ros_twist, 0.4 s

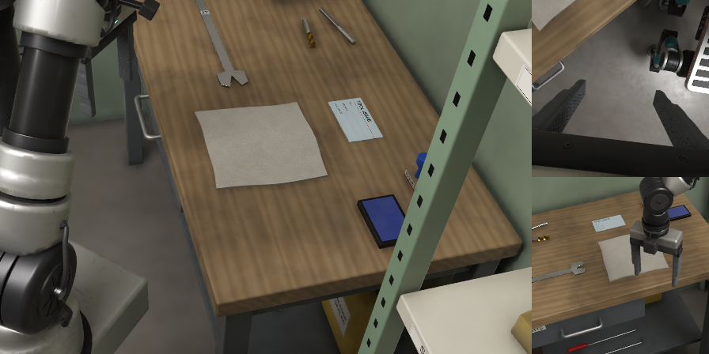R -194 461 996, 0 0 -100, 2 -100 0, 102. Camera 458 -349 1868, -26 64 -72, 88 47 9

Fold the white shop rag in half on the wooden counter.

twist: {linear: {x: 0.180, y: 0.075, z: -0.067}, angular: {x: 0.04, y: 0.02, z: 0.45}}
gripper: {position: 0.071}
